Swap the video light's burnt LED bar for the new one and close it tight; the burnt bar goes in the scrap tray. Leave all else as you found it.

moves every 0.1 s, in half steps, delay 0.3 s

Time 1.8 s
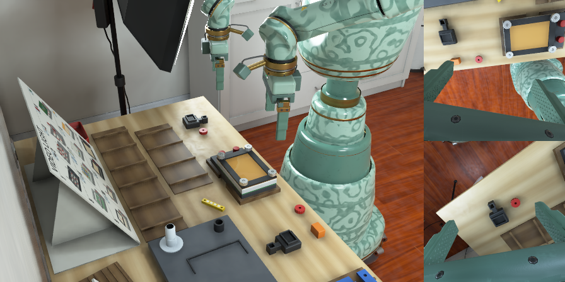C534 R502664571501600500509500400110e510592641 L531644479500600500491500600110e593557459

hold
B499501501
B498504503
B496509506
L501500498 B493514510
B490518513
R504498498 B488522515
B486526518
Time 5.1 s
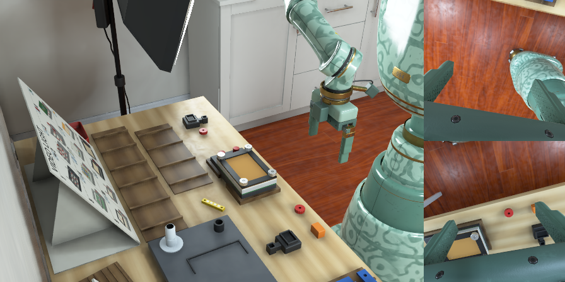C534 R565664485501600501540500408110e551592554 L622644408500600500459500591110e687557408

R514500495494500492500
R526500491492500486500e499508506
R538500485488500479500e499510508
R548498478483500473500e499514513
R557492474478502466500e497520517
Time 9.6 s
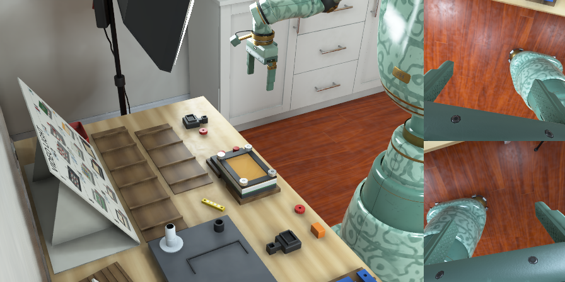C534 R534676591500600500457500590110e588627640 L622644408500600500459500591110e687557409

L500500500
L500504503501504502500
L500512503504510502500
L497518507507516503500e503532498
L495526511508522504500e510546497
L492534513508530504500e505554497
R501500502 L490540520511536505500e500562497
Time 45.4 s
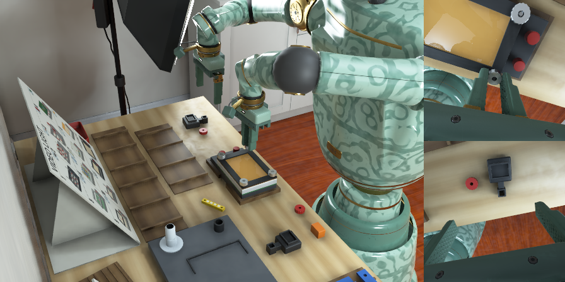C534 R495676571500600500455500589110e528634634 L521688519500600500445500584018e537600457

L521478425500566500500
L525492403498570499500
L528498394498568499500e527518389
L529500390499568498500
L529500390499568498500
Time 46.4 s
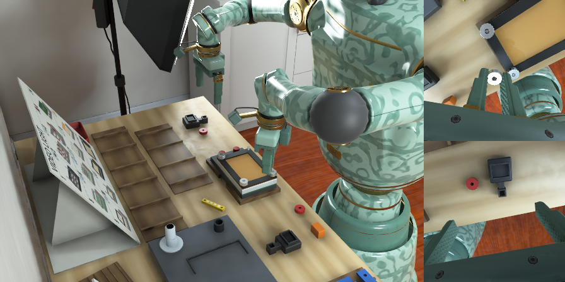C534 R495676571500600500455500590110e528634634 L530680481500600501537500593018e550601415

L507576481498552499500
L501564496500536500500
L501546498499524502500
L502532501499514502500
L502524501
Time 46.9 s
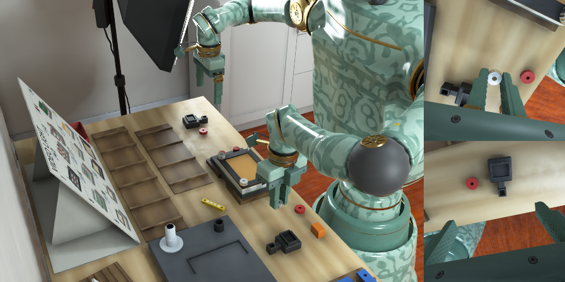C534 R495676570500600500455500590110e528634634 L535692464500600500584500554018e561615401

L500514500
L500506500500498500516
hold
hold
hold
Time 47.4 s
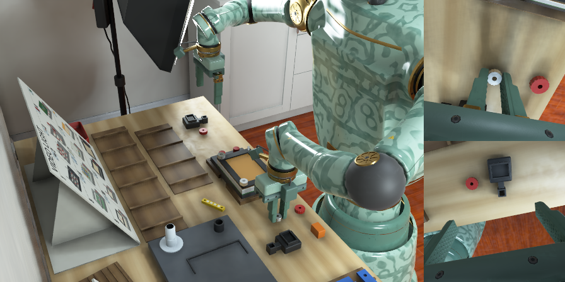C534 R495676571500600500455500589110e528634634 L535701464500600500590500544018e562622402

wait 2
L502472501500532500500
L500442500500566500500
L499420504500590500500e504458491
L496414509501602498500e501460498
L484432521501608498500
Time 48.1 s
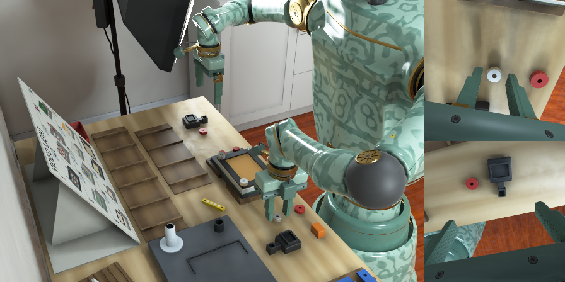C534 R495676571500600500455500590110e528634634 L535699464500600500593500536034e562621402

L473460539500610500500
L461484556498610499500
L453496568498610499500
L449500576500610500500
L447500577502612501500
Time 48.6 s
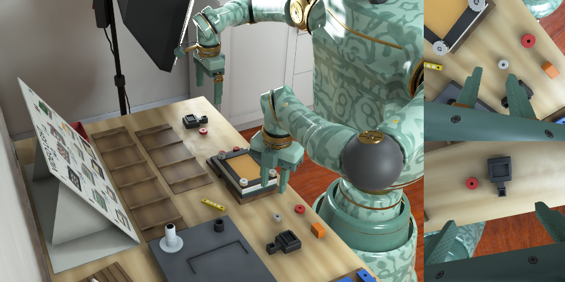C534 R495676571500600500455500590110e528634634 L531681470500600500579500438034e559613403

L445500577502612501500
L445502579501610502500
L446502579501610502500e470544585
L447500577499608502500e475542587
L451500568499598502500
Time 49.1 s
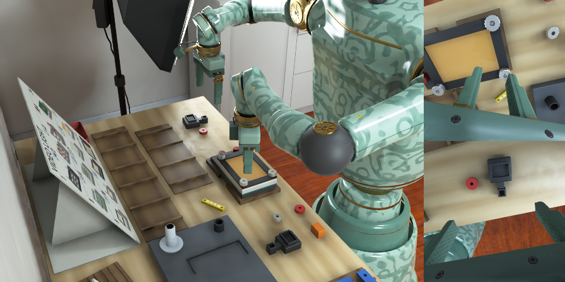C534 R495676571500600500455500589110e528634634 L518681488501600500498500400034e546620422

L460502558501582502500
L473502541501558502500
L483500525501536502500
L491500512499518502500
hold
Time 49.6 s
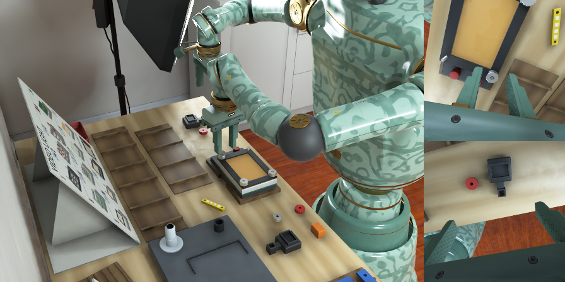C534 R495676571500600500455500589110e528634634 L504682508501600500415501447034e540629444

hold
hold
L501518498502508501500
L501536498500516500500
L501538498500516500500
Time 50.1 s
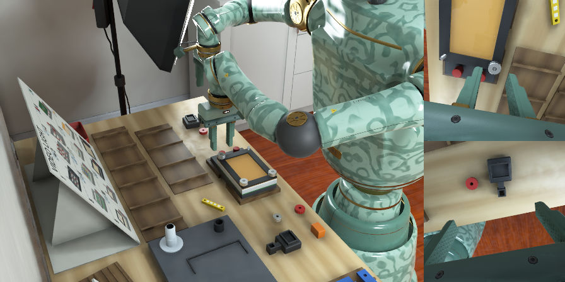C534 R495676571500600500455500589110e528634634 L502682510500600500410500457034e539630449

L502528501500514500500
L502514501
L500504500500502500476
hold
hold
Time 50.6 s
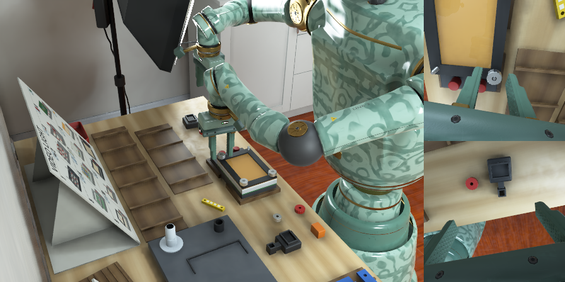C534 R495676571500600500455500590110e528634634 L502689510500600500405500468034e541636449

hold
L502500501499492502500
L502500501499450502500
L502500501500406500500
L502500501502384501500
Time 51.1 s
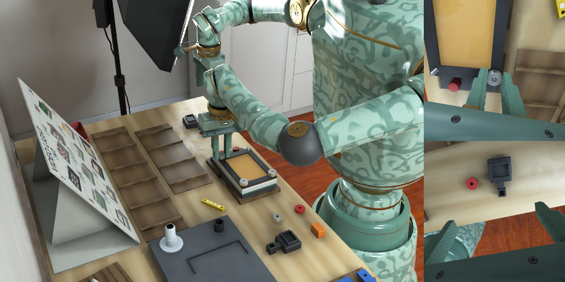C534 R495676571500600500455500590110e528634634 L502690510501600500405501468019e541636449

L500500500502380501500
L500500500500378500500
L501500498500378500500
L501500498500380500500
L501500498500380500500
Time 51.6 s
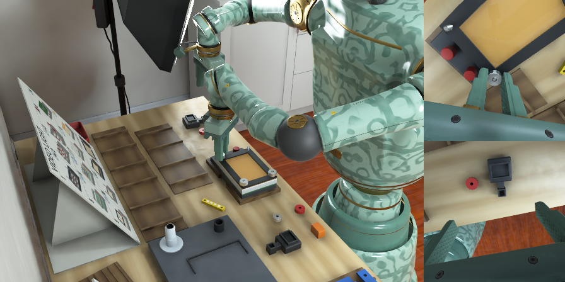C534 R495676571500600500455500590110e528634634 L502689510500600500467500406019e540632448

L502500499500378500500
L502500499500378500500
L502500499500380500500
L502500499500380500500
L503500497498378499500
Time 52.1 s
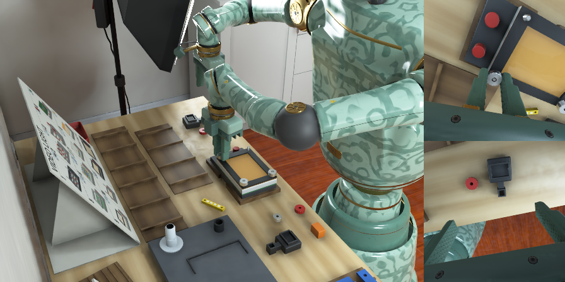C534 R495676571500600500455500590110e528634634 L502689510500600500571500430019e538626448

L503502497498378499500
L503502497498380499500
L503502497500380500500
L503502497500380500500
L505502497498380499500
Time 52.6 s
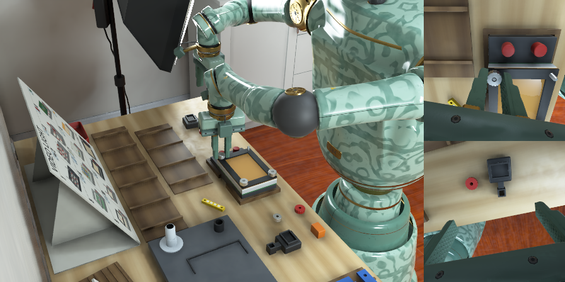C534 R495676571500600500455500590110e528634634 L502689510500600500594500534019e537618449

L505502497498378499500e498462514
L505502497498378499500
L505502497498380499500
L505502497500380500500e500480508
L505502497500380500500e502490501
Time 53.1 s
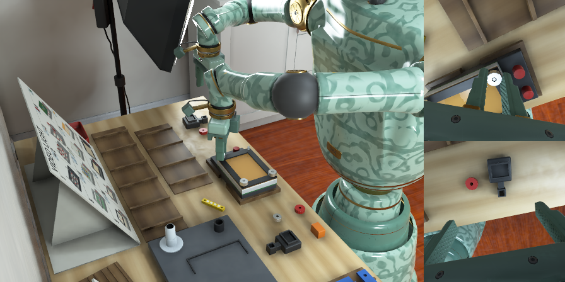C534 R495676571500600500455500590110e528634634 L502689510499600500510500600019e537610451

L505502497500388500500e499498502
L505502497500430500500
L505502497500474500500
hold
hold
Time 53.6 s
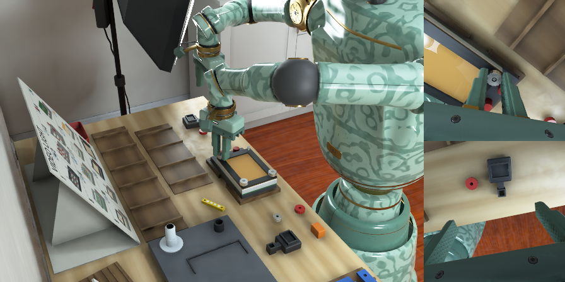C534 R495676571500600500455500590110e528634634 L502689510500600500418499558019e537605454

L502498499500500500500
hold
hold
hold
L502498501500500500500
hold
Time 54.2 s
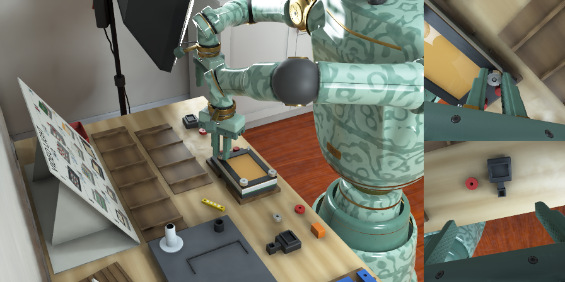C534 R495676571500600500455500589110e528634634 L502689510499600501415499553019e537604454

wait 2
L502498499500502500515
L502498499500500500509
hold
L500500500
L499500502500502500500
L502500501498534499500
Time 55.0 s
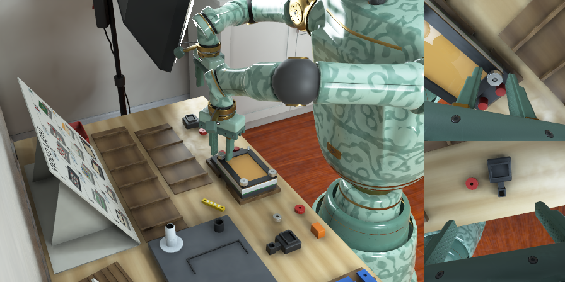C534 R495676571500600500455500589110e528634634 L502689510499600501415499553029e537604454

L502500499499582498500
L502502499499612498500
L501502498500620500500
L500500500500620500500
L502498501500620500500
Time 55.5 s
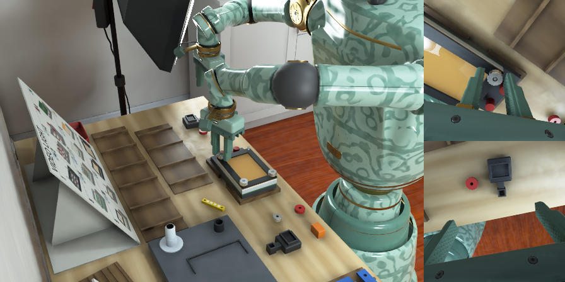C534 R495676571500600500455500590110e528634634 L502689510500600500433500574028e536607453

L502498501500620500500
L500500500500620500500
L500500500500620500500
L500500500500620500500
L500498500500620500500
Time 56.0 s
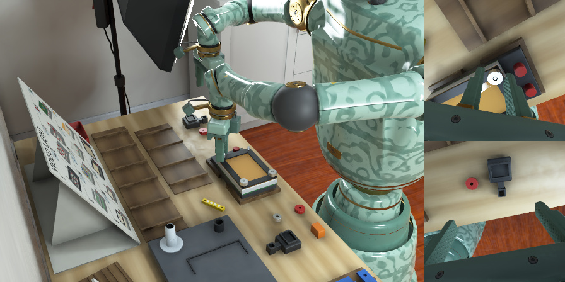C534 R495676571500600500455500590110e528634634 L502689510500600500537500593028e537616449

L502500501498620499500
L502500501498620499500
L499498502500620500500
L500498500500620500500
L500500500500620500500
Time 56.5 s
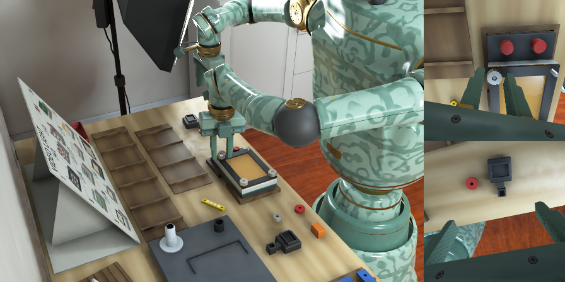C534 R495676571500600500455500590110e528634634 L502689510500600500598500518028e538624448

L502500501500622500500
L500500500500620500500
L500498500500620500500
L501498502500620500500
L501500502500620500500
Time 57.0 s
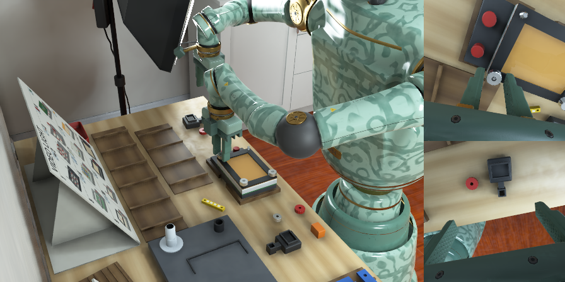C534 R495676571500600500455500589110e528634634 L502689510500600500559500419028e540631448

L500500500500620500482
L501500498499590502500
L502498501499542502500
hold
hold
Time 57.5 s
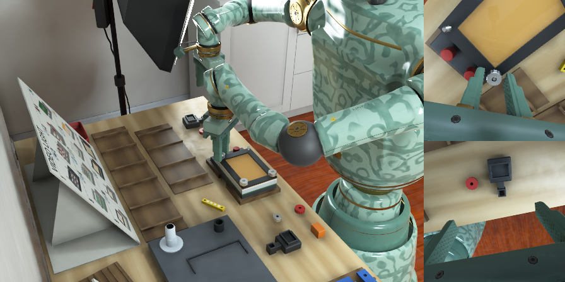C534 R495676571500600500455500590110e528634634 L502689510500600500444500417026e541637450

L502500501500468500500
L502500501500420500500
L502500499500388500500
L502500499500380500500
L501500498500380500500
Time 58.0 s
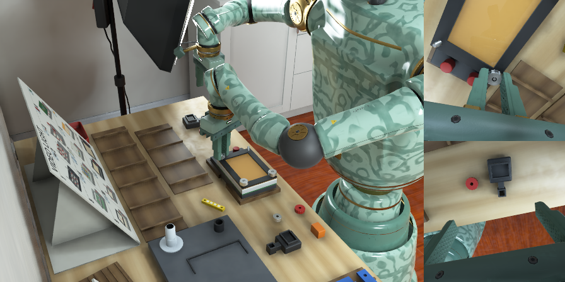C534 R495676571500600500455500589110e528634634 L502689510500600500431500427018e541637450

L501500498500380500500
L502500499500380500500
L502500499500380500500
L502500499499380502500
L502500499499380502500
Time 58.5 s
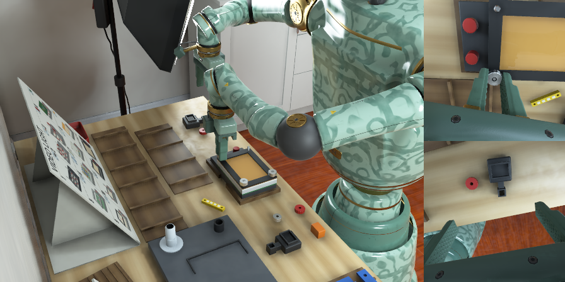C534 R495676571500600500455500590110e528634634 L502689510500600500537500407018e540631449

L502500499500380500500
L502500499500378500500
L502500499500378500500
L502500499500380500500
L502500499500380500500
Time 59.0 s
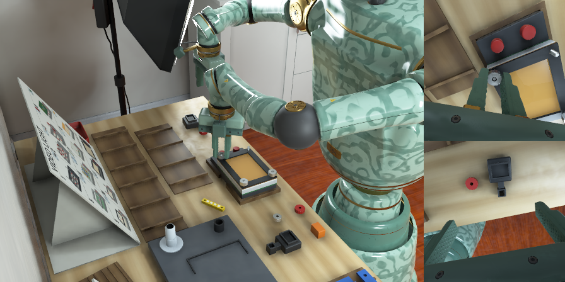C534 R495676571500600500455500590110e528634634 L502689510500600500598500481018e538624448

L502500499500380500500
L503500497500380500500
L503500497500380500500
L503500497500380500500
L503502497498380499500
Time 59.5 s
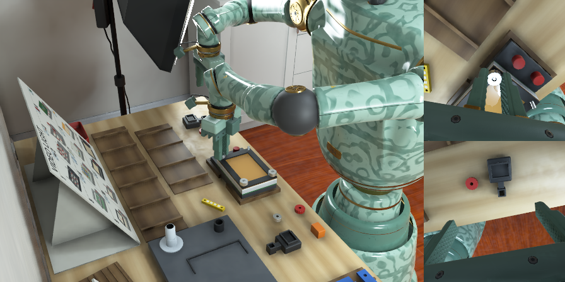C534 R495676571500600500455500590110e528634634 L502689510500600500559500581018e537617449

L503502497498380499500
L503502497498380499500
L503502497498410499500
L503502497498458499500
hold
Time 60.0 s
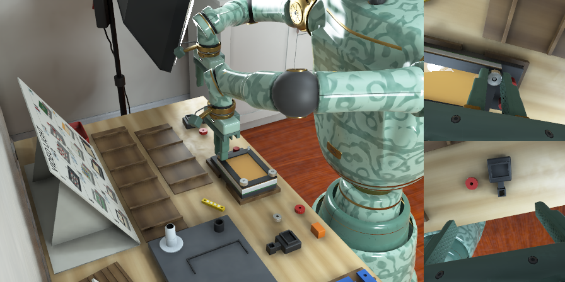C534 R495676571500600500455500590110e528634634 L502689510500600501444500583018e536608452

hold
L500500500500500500500
hold
hold
hold
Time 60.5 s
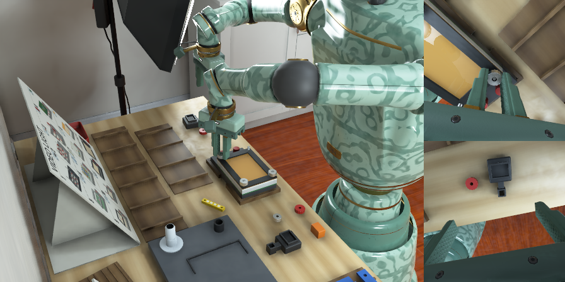C534 R495676571500600500455500590110e528634634 L502689510500600501415500553018e537605453

L500500500500500500500
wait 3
L500500500500500500514
L500500500500500500510
L502500501500502500500
L502500499498538499500
L504500499498586499500
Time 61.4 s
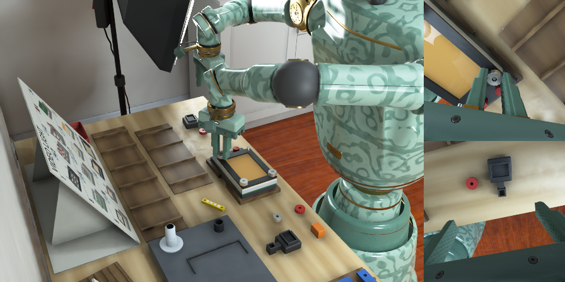C534 R495676571500600500455500589110e528634634 L502689510500600501415500553020e537605454

L502500499500614500500
L501500498500620500500
L500498500500620500500
L500498500500620500500
L500500500500620500500
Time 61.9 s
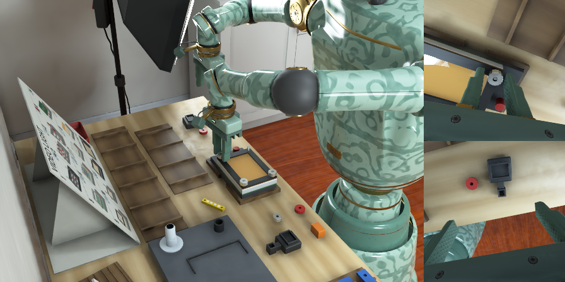C534 R495676571500600500455500590110e528634634 L502689510500600500444500583028e536610452

L502500501500620500500
L502500501500620500500
L502500501498620499500
L500500500498620499500
L500498500500620500500
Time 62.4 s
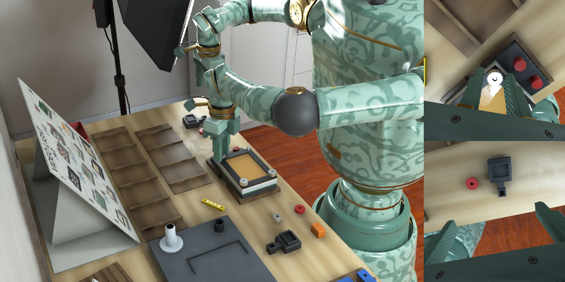C534 R495676571500600500455500590110e528634634 L502689510500600500559500581028e537618449

L500498500500620500500
L500500500500620500500
L500500500500620500500
L500500500500620500500
L502498501500620500500
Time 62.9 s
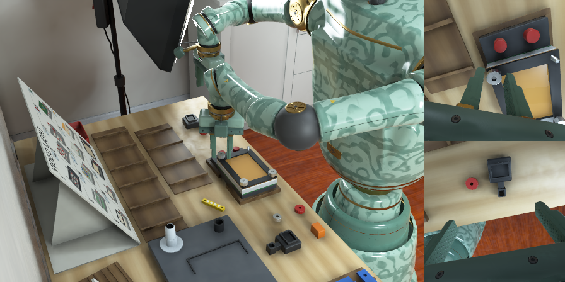C534 R495676571500600500455500590110e528634634 L502689510500600500598500482028e538626448

L502498501499620502500
L500500500499620502500
L500500500500620500500
L500498500498620499500
L502498501498620499482
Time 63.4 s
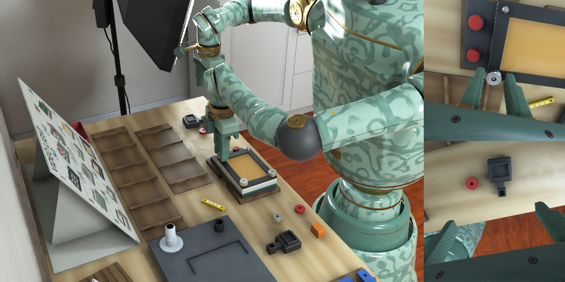C534 R495676571500600500455500590110e528634634 L502689510500600500527500404028e540633448

L501500502500586500500
L502500501500536500500
hold
hold
L500500500502464501500
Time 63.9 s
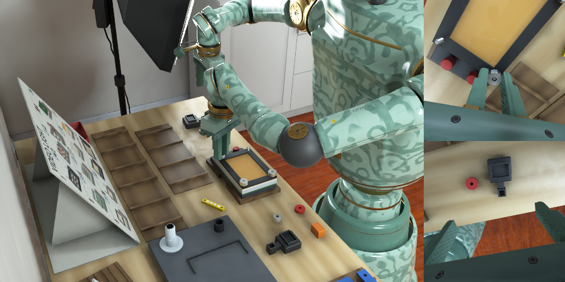C534 R495676571500600500455500590110e528634634 L502689510500600500435500424019e542638450

L500500500502416501500
L500500500500388500500
L502500501500380500500
L502500501500380500500
L502500499500380500500
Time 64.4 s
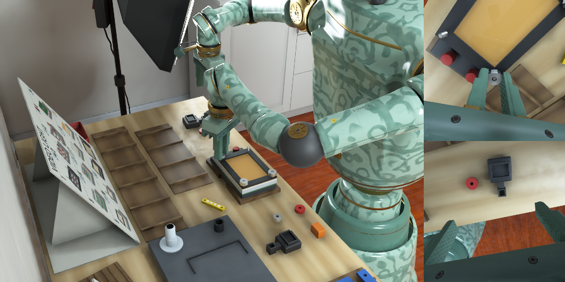C534 R495676571500600500455500589110e528634634 L502689510500600501453500412019e541636449

L502500499500380500500
L502500499500380500500
L502500499500380500500
L502502499500380500500
L502502499500380500500
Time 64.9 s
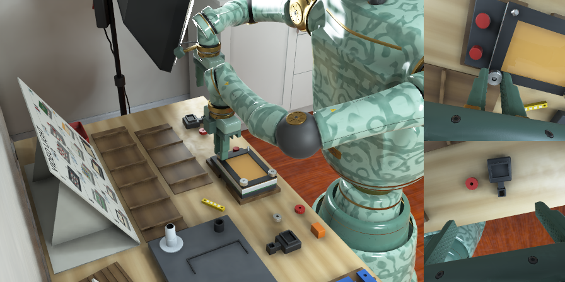C534 R495676571500600500455500590110e528634634 L502689510500600500559500419018e539630448

L502502499500378500500
L502502499500378500500
L502502499500380500500
L502502499500380500500
L502502499500380500500
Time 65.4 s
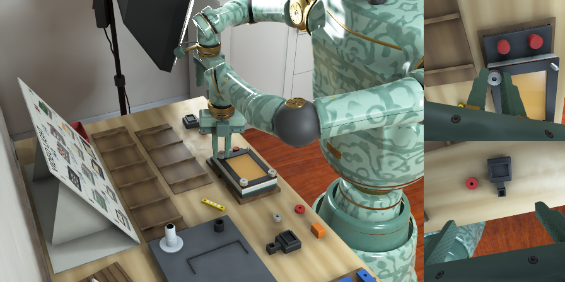C534 R495676571500600500455500590110e528634634 L502689510500600500598500517018e538623448

L505502497500380500500
L505502497500380500500
L505502497500380500500
L505502497500380500500
L505502497500380500500
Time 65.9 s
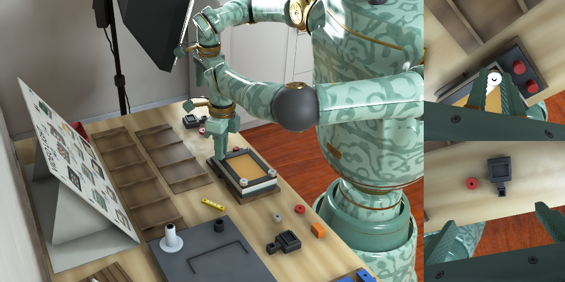C534 R495676571500600500455500590110e528634634 L502689510500600500527500596018e537615450

L503502497498382499500
L503502497498416499500
L503502497500462500500
hold
hold
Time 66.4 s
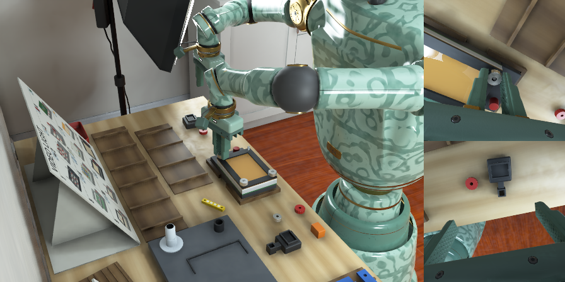C534 R495676571500600500455500590110e528634634 L502688510499600501433499575018e536606453

L500498500500500500500
hold
hold
L502498499
hold
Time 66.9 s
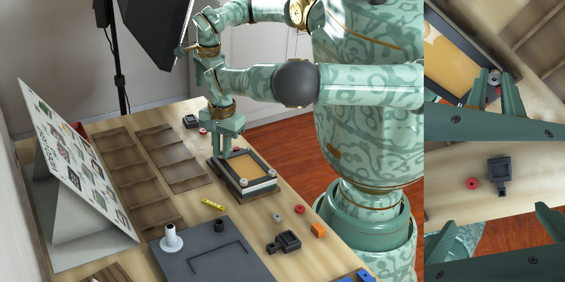C534 R495676571500600500455500589110e528634634 L502688510500600501415499553018e537605453

L502498499500500500515
L502498499500500500510
hold
L500500500
L500500500498528499500
L502502499498572499500
L502502499501602498500
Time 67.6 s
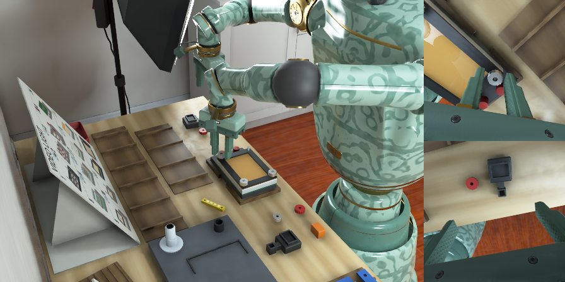C534 R495676571500600500455500589110e528634634 L502688510500600501415499553028e537605453

L502502501501612498500
L500500500500614500500
L500498500500614500500
L502500501500614500500
L502500501500614500500
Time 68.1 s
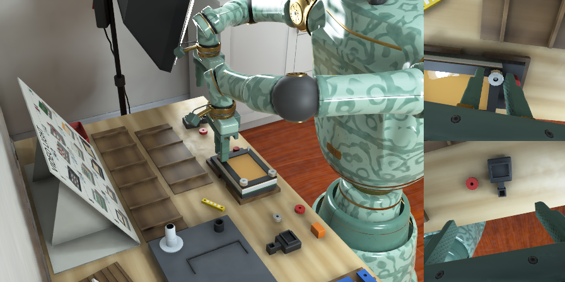C534 R495676571500600500455500590110e528634634 L502689510500600500476500597028e537611451

L502500501500614500500
L500498500500614500500
L500498500500614500500
L500500500500612500500
L500500500498612499500
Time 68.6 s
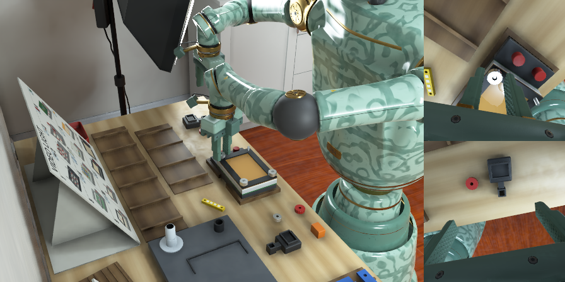C534 R495676571500600500455500590110e528634634 L503689510500600500573500568028e537619448

L500500500499614502500
L501498502500614500500
L502498501500614500500
L500500500500614500500
L500500500500612500500
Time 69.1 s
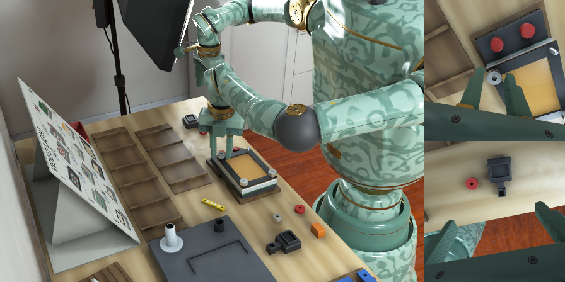C534 R495676571500600500455500589110e528634634 L502689510500600500595500470028e539626448

L499498502500614500500
L502498501499614502500
L502500501499614502500
L500500500500614500500
L500500500500614500500
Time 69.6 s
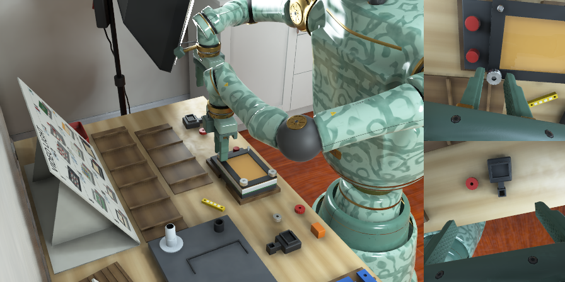C534 R495676571500600500455500590110e528634634 L502689510500600500521500402028e540633449

L500498500500612500500
L502500501498612499500
L502498501500614500500
L500500500500588500500
L500500500500544500500
